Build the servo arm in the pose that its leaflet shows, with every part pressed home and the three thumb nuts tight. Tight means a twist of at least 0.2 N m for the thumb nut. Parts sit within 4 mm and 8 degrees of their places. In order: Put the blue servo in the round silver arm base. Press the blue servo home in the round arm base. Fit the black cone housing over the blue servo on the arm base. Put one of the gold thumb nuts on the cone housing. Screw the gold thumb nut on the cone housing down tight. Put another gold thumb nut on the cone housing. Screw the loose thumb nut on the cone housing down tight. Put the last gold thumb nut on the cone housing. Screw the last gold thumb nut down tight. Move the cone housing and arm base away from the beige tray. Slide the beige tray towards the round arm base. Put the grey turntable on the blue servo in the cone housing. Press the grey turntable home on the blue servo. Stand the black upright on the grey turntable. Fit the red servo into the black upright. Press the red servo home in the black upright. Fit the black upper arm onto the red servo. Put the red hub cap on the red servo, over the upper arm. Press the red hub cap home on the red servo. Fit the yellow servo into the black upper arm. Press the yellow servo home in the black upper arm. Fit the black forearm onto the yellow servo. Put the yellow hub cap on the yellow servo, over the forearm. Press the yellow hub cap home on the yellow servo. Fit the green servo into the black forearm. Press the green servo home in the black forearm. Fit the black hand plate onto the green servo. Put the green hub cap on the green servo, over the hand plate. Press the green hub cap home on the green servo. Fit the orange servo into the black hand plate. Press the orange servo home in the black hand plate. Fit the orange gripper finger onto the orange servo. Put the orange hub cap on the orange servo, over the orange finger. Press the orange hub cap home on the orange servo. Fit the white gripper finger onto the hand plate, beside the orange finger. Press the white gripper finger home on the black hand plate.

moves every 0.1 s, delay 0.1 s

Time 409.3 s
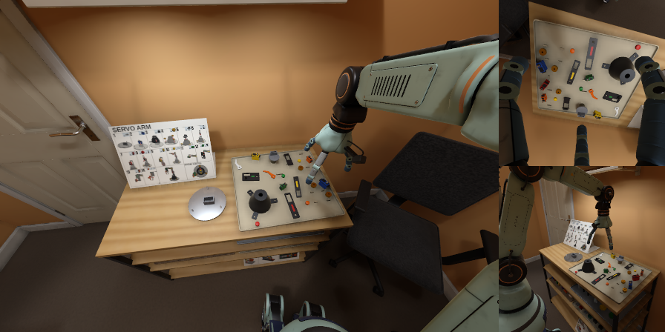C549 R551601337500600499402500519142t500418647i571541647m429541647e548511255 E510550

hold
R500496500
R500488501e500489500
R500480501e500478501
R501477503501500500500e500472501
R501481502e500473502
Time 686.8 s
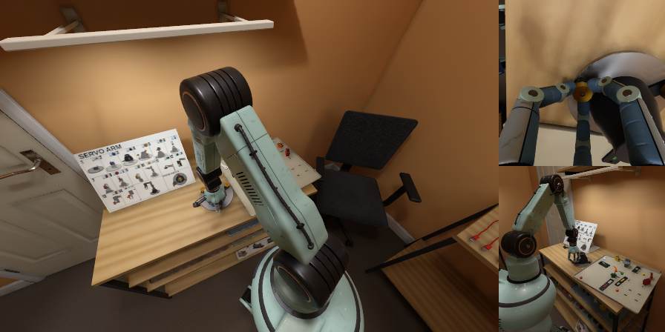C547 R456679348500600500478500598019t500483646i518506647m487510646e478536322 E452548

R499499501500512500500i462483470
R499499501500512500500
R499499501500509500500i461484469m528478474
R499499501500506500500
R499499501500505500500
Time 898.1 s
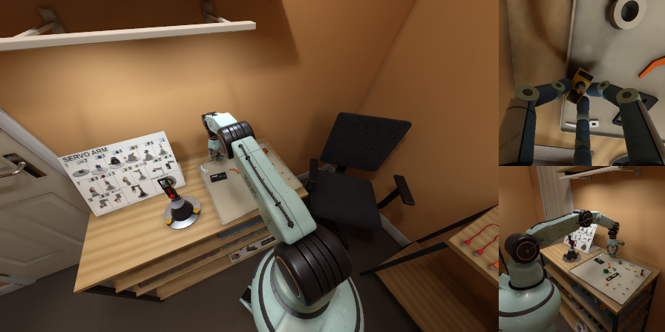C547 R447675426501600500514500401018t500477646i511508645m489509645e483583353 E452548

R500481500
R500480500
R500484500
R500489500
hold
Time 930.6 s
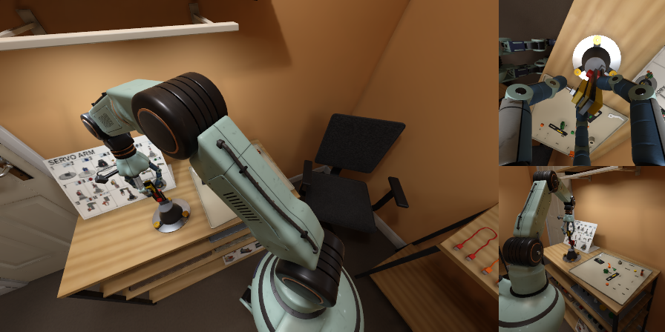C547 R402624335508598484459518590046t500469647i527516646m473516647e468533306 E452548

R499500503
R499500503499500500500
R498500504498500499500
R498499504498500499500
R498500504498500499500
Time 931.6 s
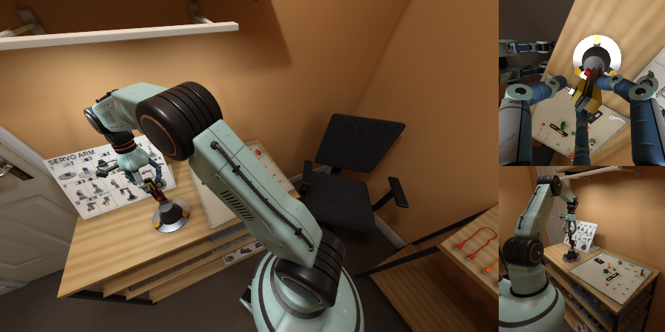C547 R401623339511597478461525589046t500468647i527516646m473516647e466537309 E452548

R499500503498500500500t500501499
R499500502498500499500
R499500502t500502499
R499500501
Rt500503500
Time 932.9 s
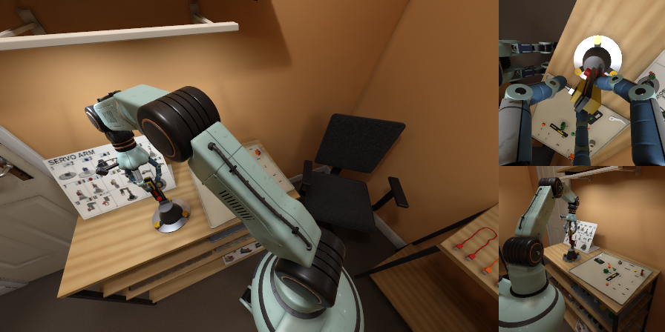C547 R400623340512596476461527588046t500469647i527516646m473516647e464540311 E452548

hold
Rt500501500i496498500m504497500
Rt500501500
Rt500501500i496498500m505497500
Rt500501500i496497500m505498500
Ri496497500m505498500
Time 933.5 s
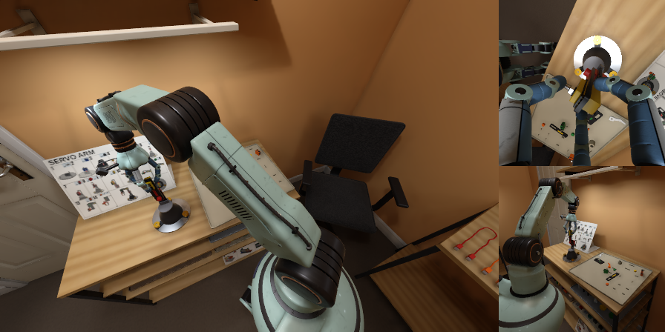C547 R400623340512596476461527588041t500468647i523514646m477513647e464540311 E452548

Ri496497500m505498500
Ri496498500m501500500
Rt500506498i496498498m505497498
Rt500516494i485492492m516490491
Rt500527488i473485482m529483481
Rt500533484i466480474m535479473
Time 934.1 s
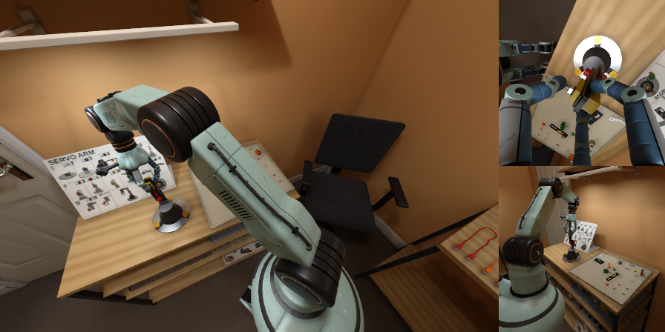C547 R400624340512596476461527588033t500469647i518511646m482511646e464540311 E452548

Rt500533484i469479476m531479475
R500499500499500500500i471479477
hold
Rm530478476
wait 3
Ri472478477
R500498500
Ri472477477m529477476
hold
hold
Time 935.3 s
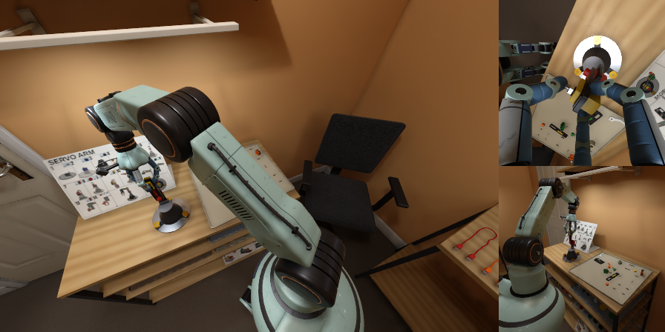C547 R400624340512596475461527588029t500469646i515511645m485511645e464540311 E452548

Rt500517494i485488491m516487490
Rt500501500i499500500m501500500
Rt500498500i502501500m498501500
Rt500496500i503502500m497502500
Rt500492499i512506500m488506500
Rt500492499i513506500m487507500
Ri510504501m490504501
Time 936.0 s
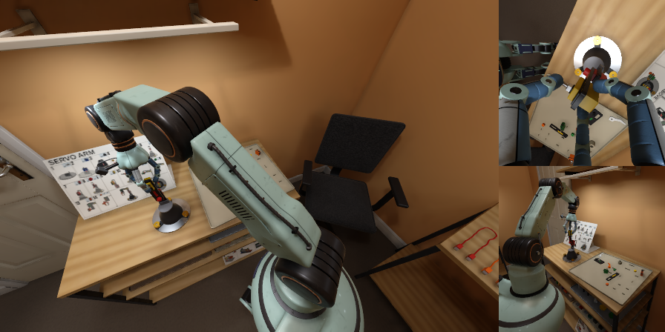C547 R400623340512596475461528588047t500462647i523515646m476515646e464540311 E452548

Rt500500501
Rt500504501
Rt500506500i501500500m499500500
hold
Ri501500500
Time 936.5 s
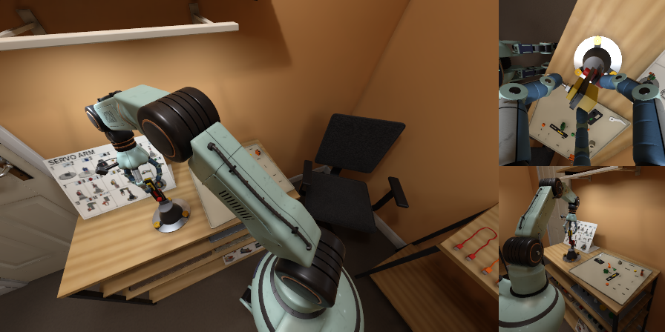C547 R400623340512596475461528588056t500463647i530518646m469518647e464540311 E452548

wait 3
R500501500
hold
hold
Rt500501500
hold
hold
R501500498501500501500t500501500
R502500496503500501500
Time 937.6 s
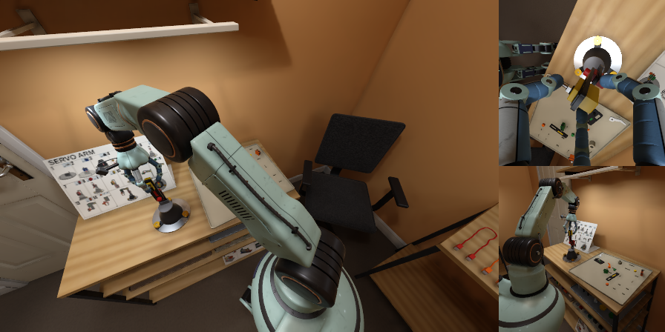C547 R400623340512596475461528588055t500464647i531518646m469518647e464540311 E452548

R503500493504500501500
R504500491504500502500
R504497492504499502500t500499500
R503493495503500501500
R500483499502500501500
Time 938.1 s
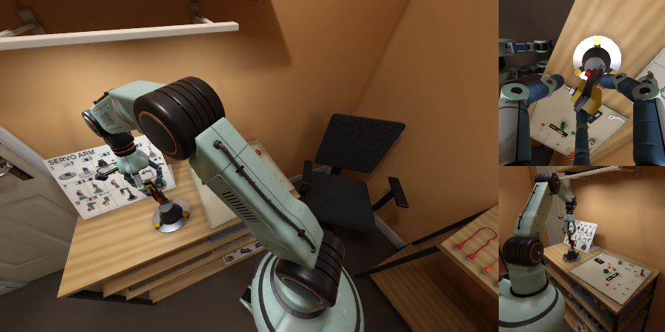C547 R402623336509598481460521589055t500465647i531518646m469518647e468534307 E452548

R498473503
R498472505
R498477505
R499487502
hold
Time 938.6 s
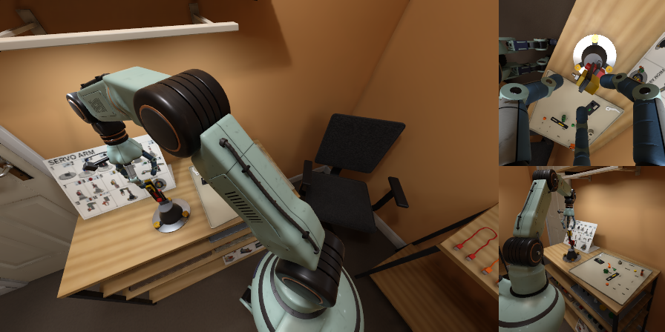C547 R401611338508598483459519589056t500464647i531518646m469518647e470531305 E452548

hold
hold
R502498502500502499500t500505500i496498500m504497500
R505497505500503499500
R511501510501505500500t500505500i496498500m504498500
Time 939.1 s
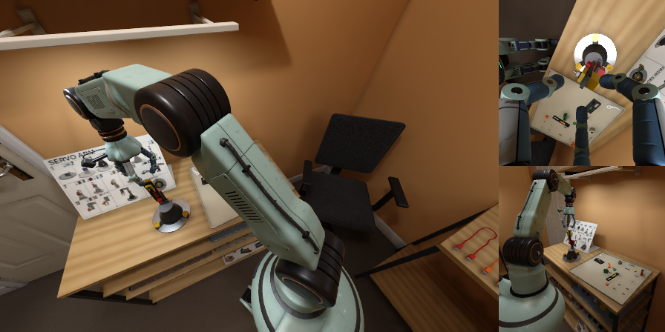C547 R402609338509598483461519590051t500466647i529517646m471517647e470531305 E452548

R519506516502508500500t500505500i496498500m505498500
R527512521502510499500t500501500i500499500m501500500
R532517524503511499500t500508498i491494497m510494497
R534520525503512499500t500501500i498499500m501499500
R536522525503512499500t500507498i492496498m508495497
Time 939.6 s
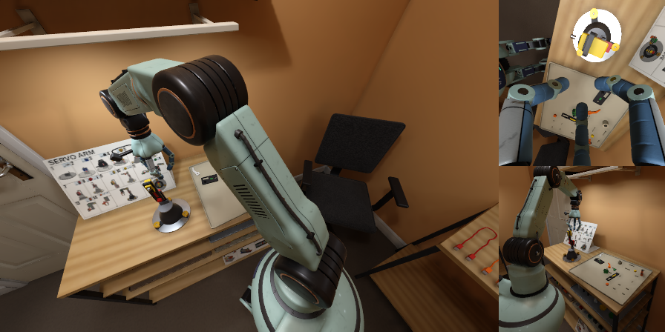C547 R415616348507599486477516596035t500474646i522512645m479512645e476528308 E452548

R537523526503512499500t500498501i502502502m497502501
R536522526503512499500
R536522526503511499500
R535522526503511499500m498501501
R535522526503512499500
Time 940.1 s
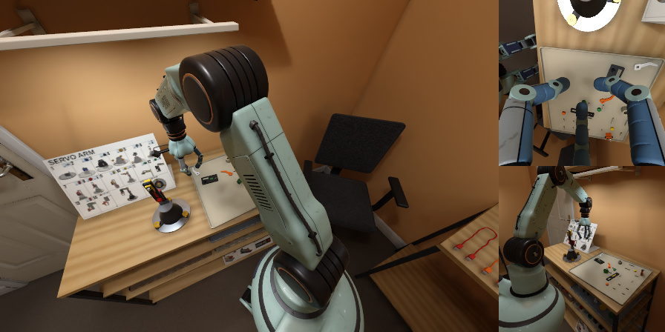C547 R435628363506599489500511599038t500473647i523514647m477514646e484526313 E452548

R536522525503512500500
R536522525502512500500
R536522526502511499500
R536523526503511499500
R536524525503512500500
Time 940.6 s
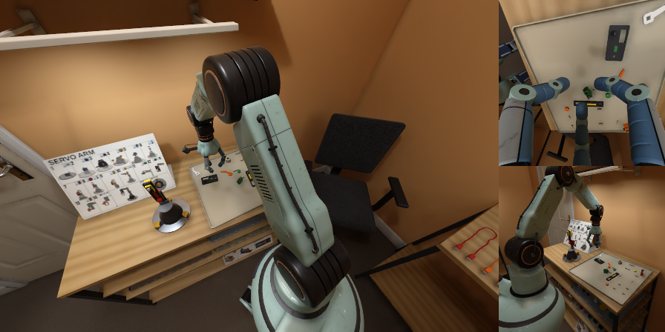C547 R455640377504600492522507597039t500473647i524514647m476514647e490528321 E452548

R536525524503512500500
R534525524503512500500
R535526524503512500500
R535527523503512500500
R535527523503512500500
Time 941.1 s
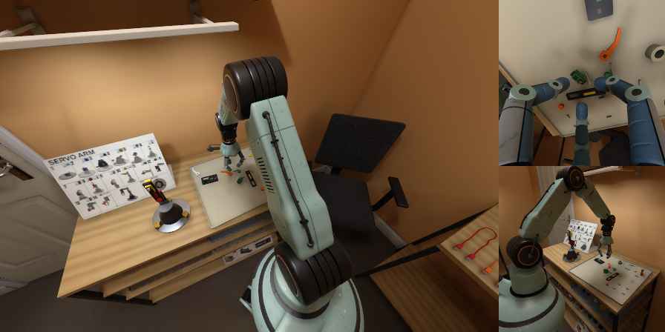C547 R474655390502600495544503590039t500473647i524514647m476514647e496533331 E452548

R534526523502511500500
R530523520502510500500
R527521517502509500500
R519515512502507500500
R511509508502504500500
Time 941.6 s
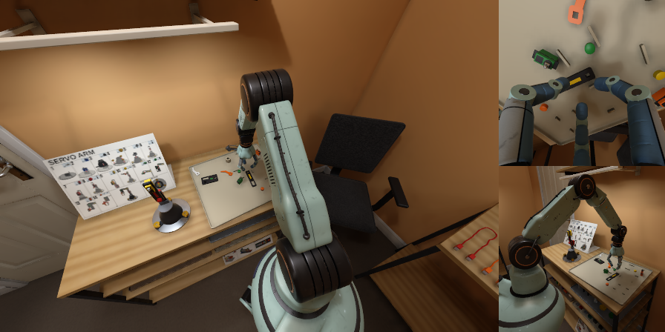C547 R491668401501600498561501579039t500473647i524514647m476514647e502542342 E452548

R505504503
hold
R500500500500500500500
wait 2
R501503501501500499500
R503507503503500498500
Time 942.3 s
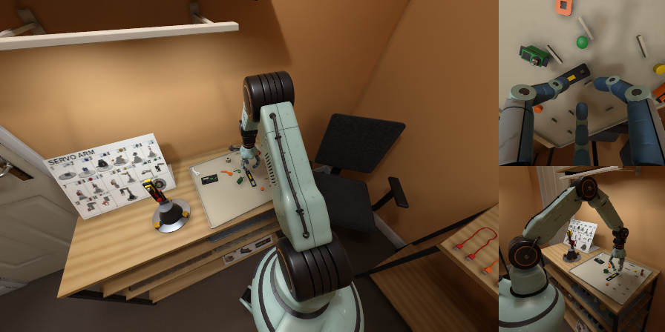C547 R493669403501600499563500578039t500473647i524514647m476514647e504544344 E452548

R504512504504500497500
R505515505505500497500
R505516506505500497500
R504515505505500497500
R502511503
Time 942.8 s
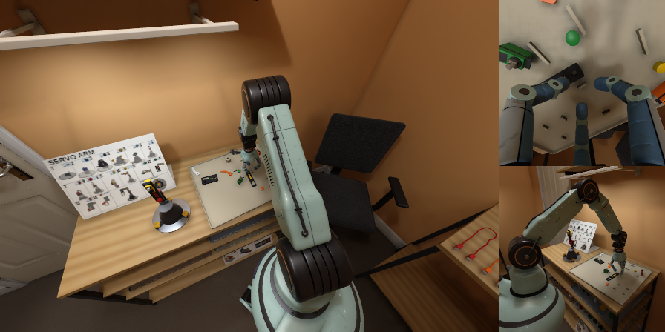C547 R495676405506600506563491577039t500473647i524514647m476514647e503547346 E452548

R501506501
hold
hold
R500500499
hold
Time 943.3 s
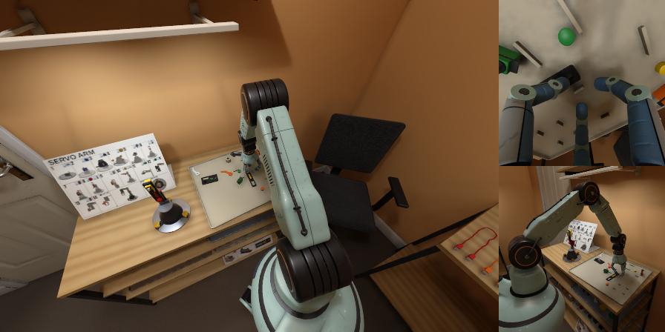C547 R496679406508599509563488577039t500473647i524514647m476514647e502549347 E452548

hold
R500501500
R500502500
R500502500
R500502500501500500500
R500502500
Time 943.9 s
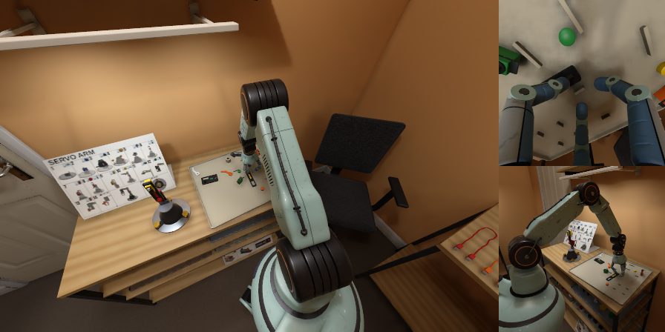C547 R496680406508599509563488577039t500473647i524514647m476514647e502549347 E452548

R500500500500500500500
hold
hold
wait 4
R501500499
R502501499
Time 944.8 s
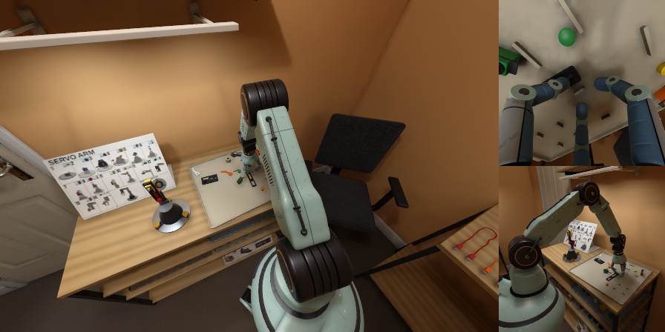C547 R496680406508599509562488577039t500473647i524514647m476514647e502549347 E452548

R504501498
R506501496
R506501496t500499500
R505501497
hold
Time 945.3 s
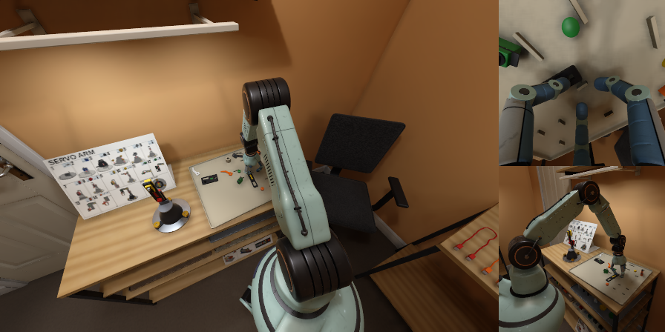C547 R499680404507599509563488577038t500473646i524514647m476514647e503548347 E452548

Rt500498501
R501501500
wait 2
R500501500t500498501
hold
R500500500
R500498500
R498495499499500501500
R496492497498500502500
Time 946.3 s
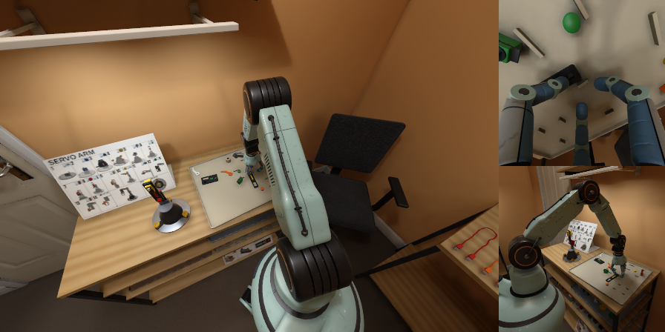C547 R499679404507599509563488577040t500471647i524514647m476514647e504548347 E452548

R494490495496500503500t500501500
R492490493495500504500
R493492494495500504500
R495496495496500503500
R496498497
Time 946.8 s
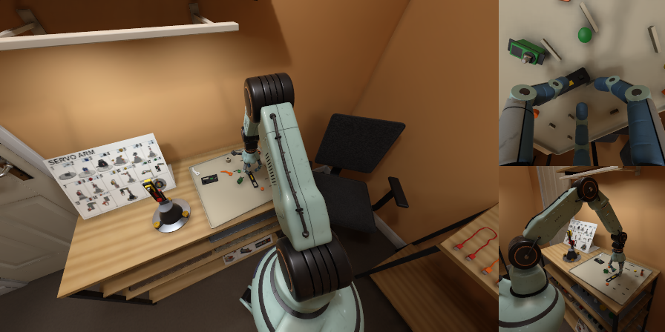C547 R495674401501600502563498578039t500472647i524514647m476514647e504545345 E452548

hold
R500500500499501500500
hold
hold
R500504500
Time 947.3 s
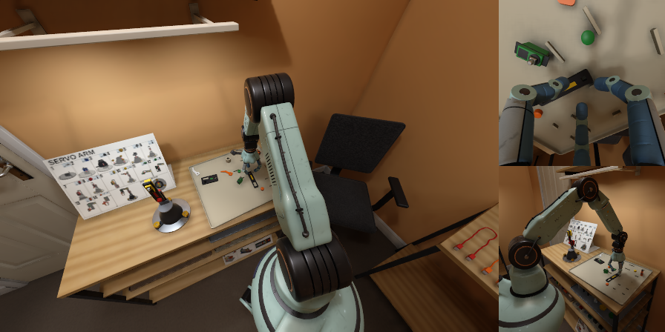C547 R495674400500600500564500577039t500472647i524514647m476514647e504545345 E452548

R499509500
R499513501
R499514501
R500512500
R500507500
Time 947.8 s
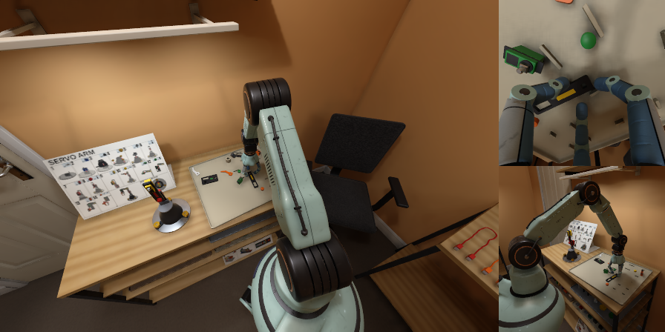C547 R494680400500600500564500577039t500472647i524514647m476514647e504549347 E452548

R500504500
hold
hold
hold
R500500500499500500500
R500501500
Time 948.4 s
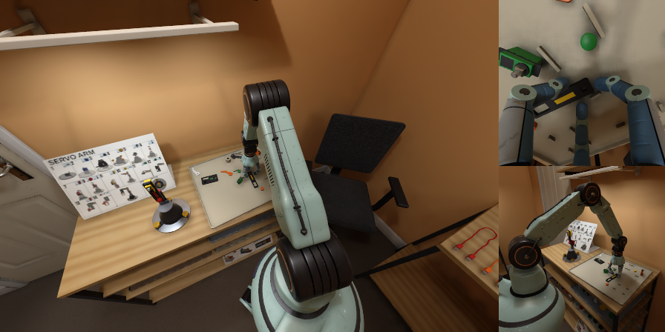C547 R494681401500600500564500577039t500472647i524514647m476514647e503550348 E452548

R500502500
R500502500
R500502500
R500502500
R500500500t500500499
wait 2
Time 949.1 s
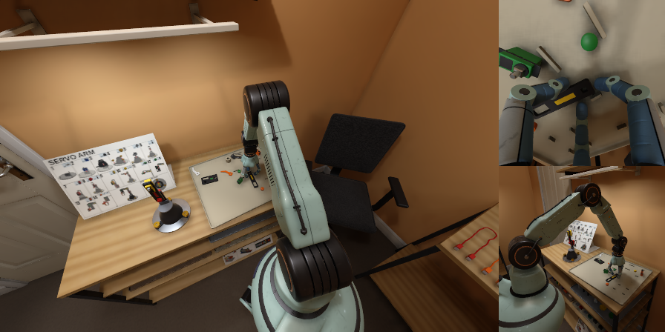C547 R494682400500600499564501577039t500473647i524514647m476514647e503551348 E452548

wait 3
Rt500504501i496497500m505497500
R500500500500501500500i495497500
Rt500505500i495497500m505497500
Rt500506500i495497500m505497500
Rt500506500i495497500m505497500
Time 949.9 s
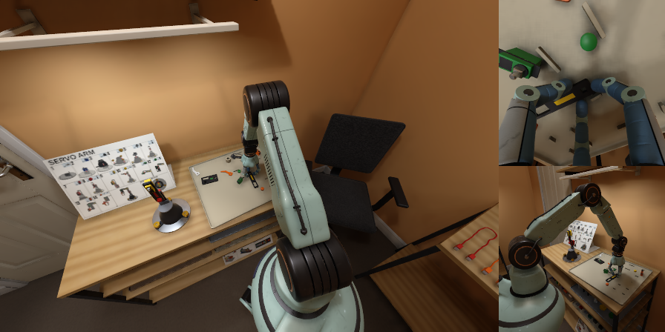C547 R494682400500600499564500577028t500477647i519511647m481511647e503551348 E452548

Rt500501499i498499499m502499499
Rt500504498i494497497m506497497
Rt500506497i492495496m508495496
R500501500m507496497
Ri494496497
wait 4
R500500500
R500497500
R500491500
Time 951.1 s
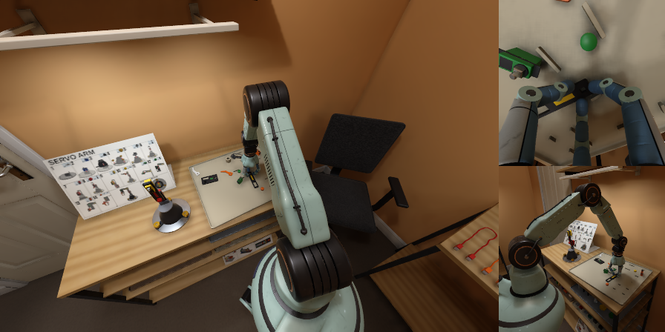C547 R494682401500600499564500577022t500480646i516509646m484510646e503551348 E452548

R500484500i496498498m504497497
R496478497t500503499i495498498m506496497
R491473494t500504498i494497497m506495496
R483471488t500505498m506495497
R475470483
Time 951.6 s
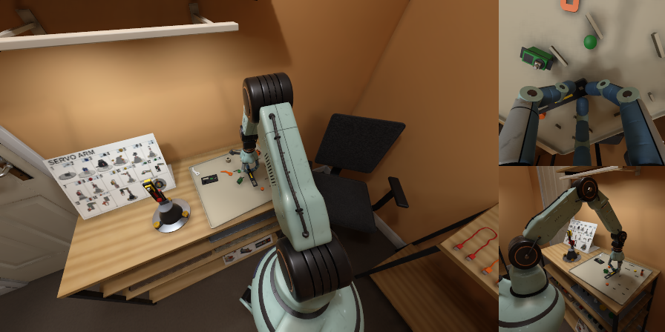C547 R492672399500600499564500577016t500482646i512507644m486509645e503544344 E452548

R468470478m507495496
R464471477t500506497i495497497
R463471476
R464472475
R468475476499498500500
